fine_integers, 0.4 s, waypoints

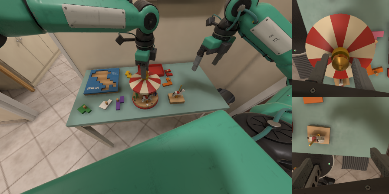R 385 -431 239, 0 0 -100, 0 -100 0, 110. L 467 -161 214, 0 0 -100, 82 -58 0, 44. Camera 123 -30 517, 55 -22 -81, -37 -93 0
38495,-43097,23865,-31400,-4,30,11000,46736,-16093,21438,-27880,-14455,-14,4413

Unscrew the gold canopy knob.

38482,-43102,23872,-31410,-4,13,11000,46693,-16125,21393,-31400,222,-2,4413
